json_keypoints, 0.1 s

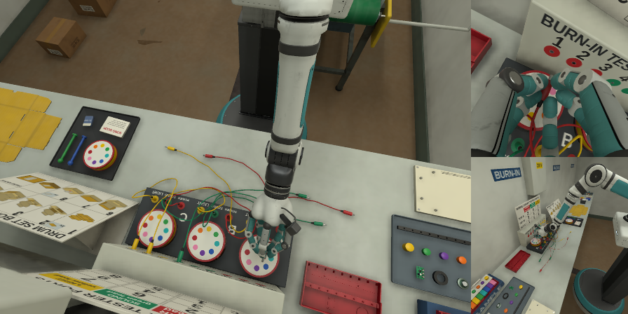R 773 144 162, 80 2 -60, -26 -89 -37, 16, tips 0 -16 147, 15 -5 146, 9 13 147, -9 14 147, -16 -6 147. Base. Camera 808 116 819, -37 -15 -92, -24 97 -6
{"arm": {"points": [677.0, 142.5, 234.3, 777.8, 160.6, 169.1, 768.4, 128.1, 155.8], "thumb": [0.0, -16.4, 146.5], "index": [15.4, -5.0, 146.4], "middle": [9.3, 12.7, 146.6], "ring": [-8.9, 13.8, 146.7], "little": [-16.1, -6.0, 146.6]}, "base": [0.0, 0.0, 0.000]}

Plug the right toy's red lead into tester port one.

{"arm": {"points": [704.2, 144.8, 218.1, 804.6, 165.4, 153.5, 797.1, 135.1, 140.9], "thumb": [0.0, -16.5, 146.5], "index": [15.7, -5.4, 146.8], "middle": [9.7, 12.4, 146.5], "ring": [-11.9, 1.7, 141.8], "little": [-10.2, 5.9, 141.7]}, "base": [0.1, 0.0, 0.000]}
